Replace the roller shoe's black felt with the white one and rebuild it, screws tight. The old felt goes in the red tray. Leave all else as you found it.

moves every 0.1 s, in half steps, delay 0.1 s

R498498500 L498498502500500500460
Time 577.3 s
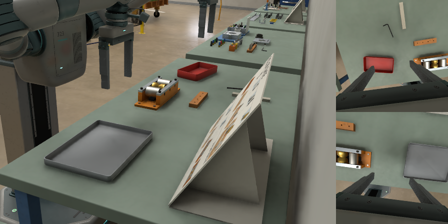C524 R463585501500600500463500407128e406531440 L542564612500600500463500407128e498511684

L500502498500492500460
L507506497500476500460
L516516490500450500460
L525524486500424500460e508496473
L531534481500402500483e510494465
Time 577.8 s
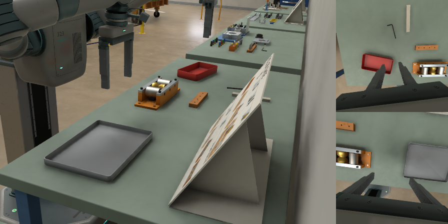C524 R463584501500600500463500407128e406531440 L545567611500600500489500401037e499511681

L536536477500388498500e510492461
L538538478500382498500e513496457
L540538478500382498500e513498456
L540540478498382498500
R498498502 L540540478498382498500e523518459
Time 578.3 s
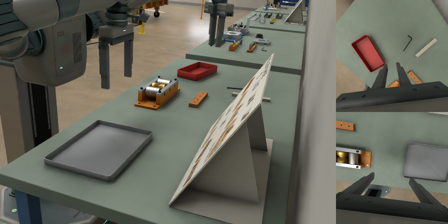C524 R463585501500600500463500407128e406531440 L554576605500600500571501430032e502509673

L540540478500380498500
L540540478500380500500e527532460
L540540476500380498500e525530457
L538540476498380498500e525530457
L538538478500380498500e525534457
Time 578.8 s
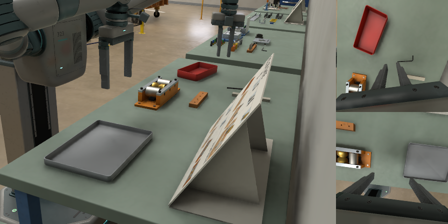C524 R463585501500600500463500407128e406531440 L564585600500600500599500516032e507515664

L538540478500382498500
L540540478500382498500e524538453
L540540478498382498500e522536453
L536544479498388498500e519536454
L531548483500402498500
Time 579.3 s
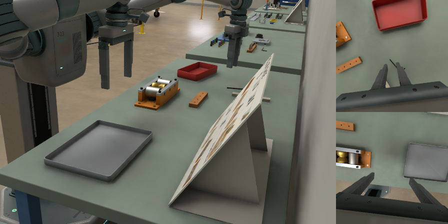C524 R463585501500600500463500407128e406531440 L573595595500600500547500588032e512522654

L522558487500426498500e519542469
L513568492500454498500e520552487
L507566497498478498500
L502554500
L498530502
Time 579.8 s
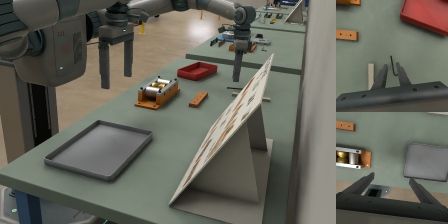C524 R463585501500600500463500407128e406531440 L577609593500600500512500599032e515531652

L498512502500500500500
hold
hold
hold
hold
hold
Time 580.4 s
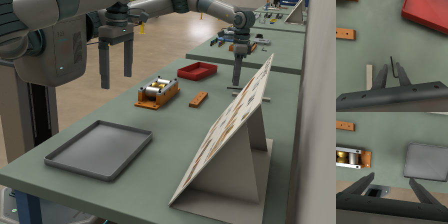C524 R463585501500600500463500407128e406531440 L577611593500600500512500599032e515532652

hold
hold
hold
hold
L496496501
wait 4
L495504503
L495508503
L495512503
L495510503
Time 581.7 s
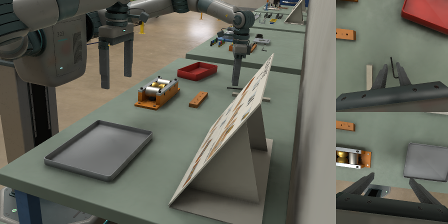C524 R463585501500600500463500407128e406531440 L576611593500600500512500599032e515532653

L495510503
L496510501
L498510502
L498510500
L498510500
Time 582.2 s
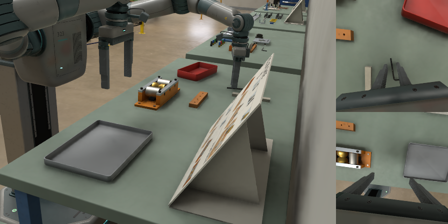C524 R463585501500600500463500407128e406531440 L576614594500600500512500599032e516533653

L498510500
L498510502
L498510502
L498510502
L498498502
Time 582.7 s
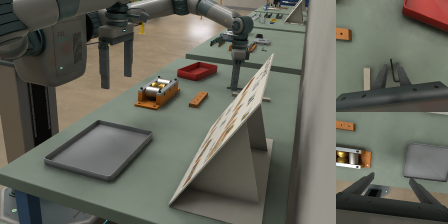C524 R463584501500600500463500407128e406531440 L576616593500600500512500599032e516534653

hold
hold
hold
hold
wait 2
L498500502500500500468
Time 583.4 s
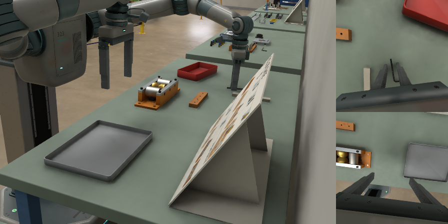C524 R463585501500600500463500407128e406531440 L576616593500600500512500599032e516534653

hold
hold
hold
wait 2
R507496517507500497460 L498488502
R521490536513500494460 L498470502
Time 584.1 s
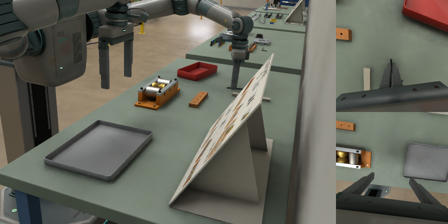C524 R464584502500600501463501407127e406531440 L576616594500600500512500599005e516534653

R538484567526500490460 L500442500
R554476594537500484460e527514506 L496420499500502500500
R567472614546500481460e533520507 L483410495496510501500
R573468625550500478477e539528508 L461416490491522503500
R577466630552500478500e543536509 L430434479481544505500
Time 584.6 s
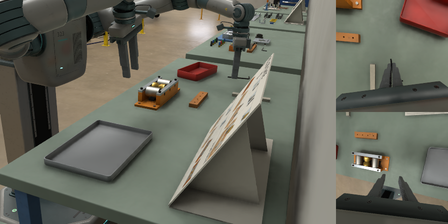C524 R476580522511595528464530412036e413534442 L573600592500600498518502598005e513527655

R578464632554500476500e545544509 L404454468473564506500
R575464625552500478500e547546511 L380470463465578505500
R569464614548502479500e545548511 L369476457459586502500
R553472589539502484500e537544510 L361480456456588497500
R537478563528500488500e527532508 L360480453453588492500
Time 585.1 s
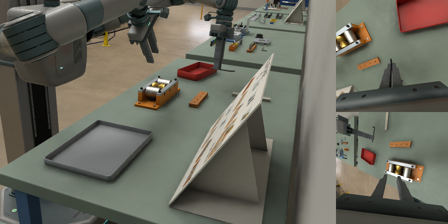C524 R492573549524576560471565429036e423542445 L548593584491596475569524569005e510527674

R519488533515500492500e515522504 L360480453451586488500
R508492515507500495500e506510501 L360478453448584484500
R499498504e500508498 L359478455447582477500
L361478456446580473500
L367478457446574471500
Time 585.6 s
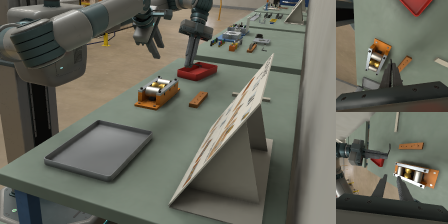C524 R494571553526571565473570434036e424544445 L517589573481584449597523502005e507537689

R498498500 L379480460450564472500
L403484470459550475500
L430488479470534483500
L461492488481518491500e499514506
hold
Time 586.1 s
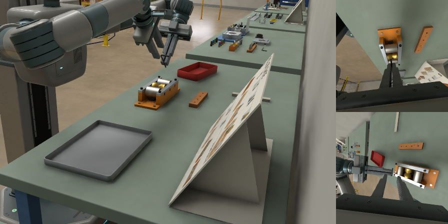C524 R494571553526571565473570434036e424544445 L498586567474571435593501464005e507545695

hold
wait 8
R496498501
hold
hold
hold
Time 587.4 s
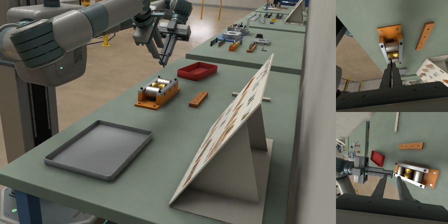C524 R494571553526571565473570434036e424544445 L498585566474571434593500463005e507545695

R499502504
R501506508
R505516517
R509522522502500500500
R510528528
R510528528
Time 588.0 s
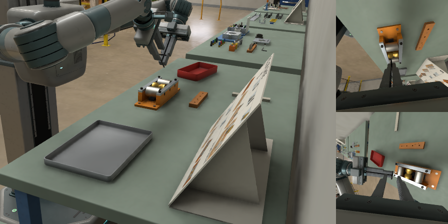C524 R496574556526571566473571434036e427546447 L498585566474571434593500463005e507545695

R508528528
R508522524
R505516517
R502510511
R499506506
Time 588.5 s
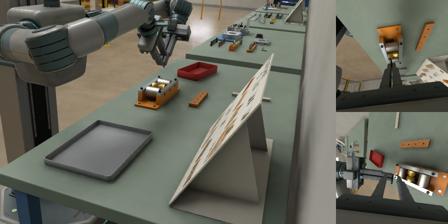C524 R498580561526571566473571435036e431548449 L498586566474571434593500463005e507545695

hold
hold
R498498500
R498498500500500500464
hold
hold
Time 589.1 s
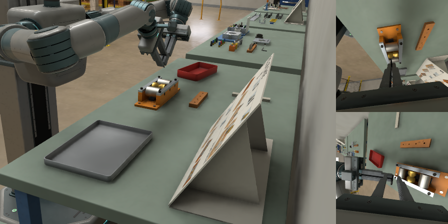C524 R498581562526571566473571435013e432548449 L498585566474571434593500463005e507545695

hold
hold
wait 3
L498498500500502498525
hold
hold
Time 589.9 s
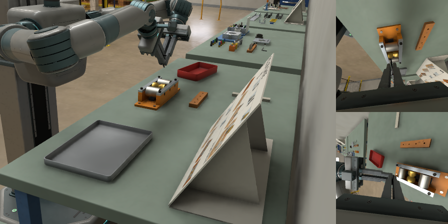C524 R498581562526571566473571435005e432548449 L498585566474571434593500463030e507545695

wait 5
L496500497
hold
hold
hold
L501490506
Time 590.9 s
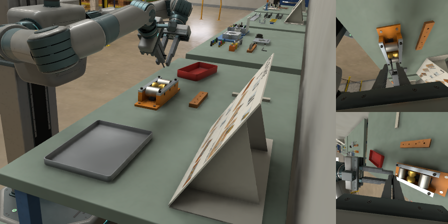C524 R498581562526571566473571435005e432548449 L497586566474571434593500462030e507545695

L504482515
L511470530500502498500
L517466545501508492500
R498498502500502502500 L529472561504522476500
R497498504501508508500 L539486575506538460500
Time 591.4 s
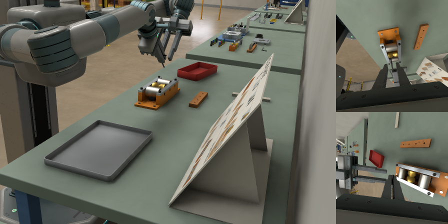C524 R498581562526571566473571435005e432548449 L500581572474572435591497460030e505545698

R497500508500524524500 L549504587509558445500
R494502511500540540500e518450525 L556518596512574435492e492498511
R491502517497558554500e524426538 L561526601517586434500e495496505
R491502521496572564500e528414551 L563528603519594434500e500496502
R491502521495584568500e529408559 L562528605522598441500
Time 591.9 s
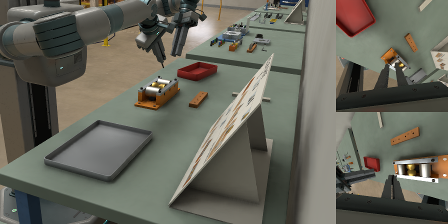C524 R497581565522579557432555450005e436536456 L513584595482588456544467416022e502545703

R491502521494590566500 L562528605525600445500
R489504520492592562500 L562528605528602452500
R489502520491594557500 L561526603529602458500e503502496
R489502520490598553500 L559524601530600464500e500500500
R489500520486600548500 L554520592531594472500
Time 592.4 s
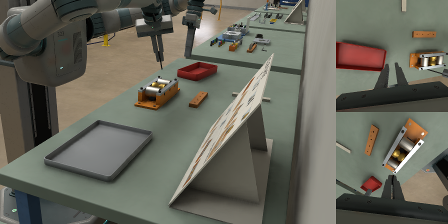C524 R495583570515592537401510513005e441516472 L527590619493599485460483410022e501546705

R489500520485602544500e513412599 L543514574525576480500
R489498520484604540500 L530510551520554487500
R489498518482606534500 L516506527
R489498518479604529500 L504502511507512497500
R491498519478600523500
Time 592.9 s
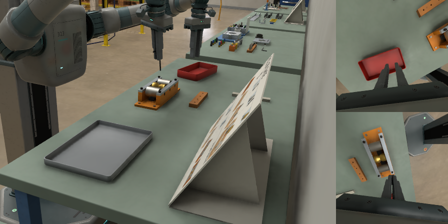C524 R493583575506599515442491581005e442497495 L534593630499600499428499430022e501546705

R491498517479594519500e499446611
R492498513482574511500
R493498507487552508500
R493498503493528503500 L498496498
hold
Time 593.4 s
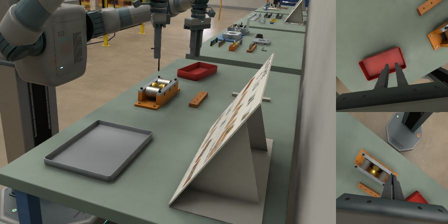C524 R492583578500600500492500600005e441488514 L534593630499600500428499431022e501546705

hold
hold
hold
hold
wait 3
R500504500500514500500
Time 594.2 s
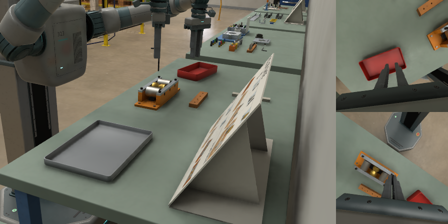C524 R492583578501600500493500600005e441488514 L534593630499600500428500431022e501546705

R500508500500528500500
R502514502500548500500
R501516504500560500500
R501514504500554500500
R502510502500540500500
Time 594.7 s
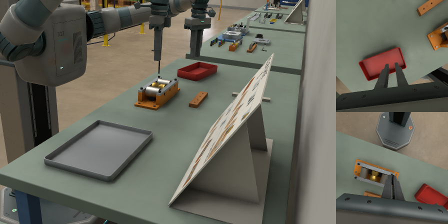C524 R493586579500600500527500596005e440486519 L534593630499600500428499431022e501546705

R500506500
R498504498500508500500
R496506499
R496510499
R498510500
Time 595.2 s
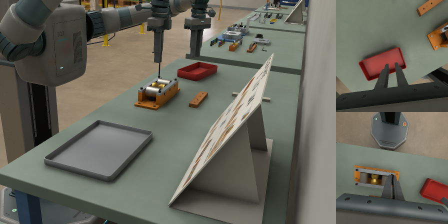C524 R493588579500600500536500593005e441486520 L534593630499600500428500431022e501546705

R498508500
hold
hold
hold
R497502495500460500500e513516484
R497502493500418500500
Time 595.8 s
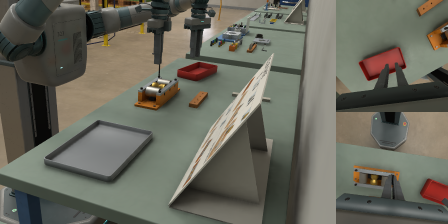C524 R493589579500600500535500594005e441486521 L534593630499600500428500431022e501546705

R497502491502390500500
R500502490502384500500
R500502490502382500500e534554449
R501502492502388500500e531550458
R501502494500422500500e522536475
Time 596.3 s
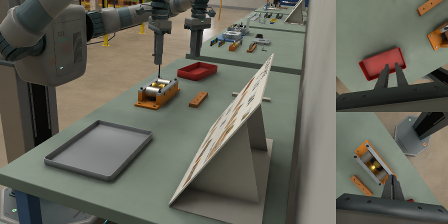C524 R493589577500600500447500585005e448496509 L534593630499600500428500431022e501546705

hold
hold
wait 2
R498500498
R498498498
R498492498
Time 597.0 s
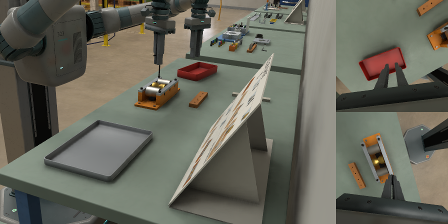C524 R493589577499600500434500575005e449498508 L534593630499600500428499431022e501546705

R498486498
R498476498500506498500
R502470498500516498500
R506472499500538500500
R514478498500560500500
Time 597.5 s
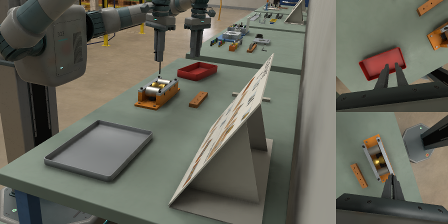C524 R494585577500600500438500579005e448497508 L534593630499600500428500431022e501546705

R523488496500584500500
R527492496500600500500e489472543
R529496495500610500500
R529496497500612500500
R529498495498612498500
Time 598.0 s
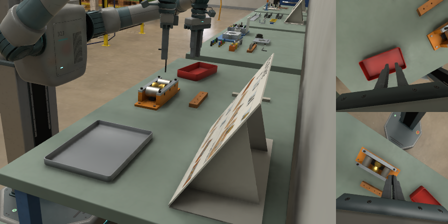C524 R500583576499600500505500600005e445491515 L534593630499600500428500431022e501546705

R529498495498612498500
R529498495500612498500
R529496495500612500500e504498541
R527498494500606500500e515512521
R527498494500598500500e521522505
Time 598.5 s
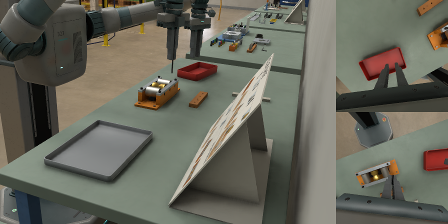C524 R508583575500600500585500553005e443487526 L534593630499600500428500431022e501546705

R519498495500576500500e521522497
R512498498500554500500e516516501
R504498499500530500500
R500498500
hold
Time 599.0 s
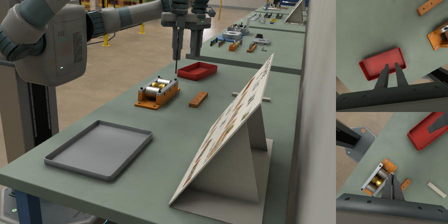C524 R511583575499600500599501515005e445489526 L534593630499600500428500431022e501546705

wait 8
R496498497
hold
hold
hold
R496506497500500498500
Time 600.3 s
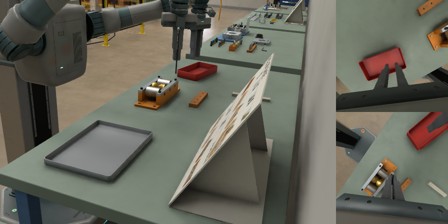C524 R511583575499600500599501515005e445490526 L534593630499600500428499431022e501546705

R497514493
R495520491498500498500
R497520491
R497518495
R498514498
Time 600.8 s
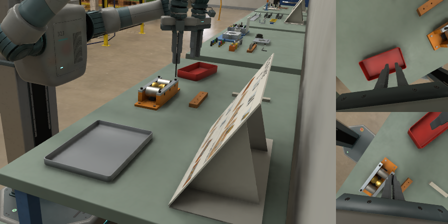C524 R511587573500600500599500515005e446490525 L534593630499600500428499431022e501546705

R496512499
R496508497
R496504497
hold
hold
